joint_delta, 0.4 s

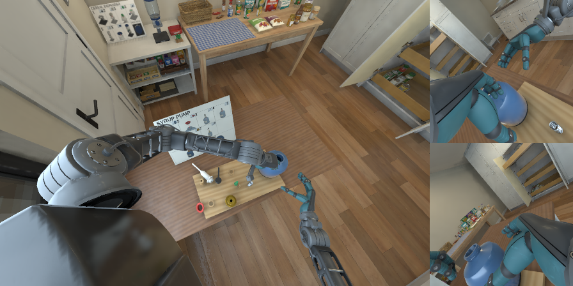R joints 51 40 -95 80 -115 -20 -102, 570 -53 984, 6 96 -28, 100 -6 0, 96, tips 15 -12 123, 21 106 124, 4 106 125, -13 107 122. L joints 25 32 -48 113 23 -70 19, 494 79 1014, 8 8 -99, -83 56 -2, 74, tips 15 -2 124, 23 -91 125, 7 -91 126, -10 -41 66. Torso joints 605. Base. Camera 196 50 1668, 25 36 -90, 82 -58 0

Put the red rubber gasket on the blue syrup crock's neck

R500499500499500499500500t500500500i500500500 L383647448652471616424493t500494500i500504500m500502499r500500500 B500500500
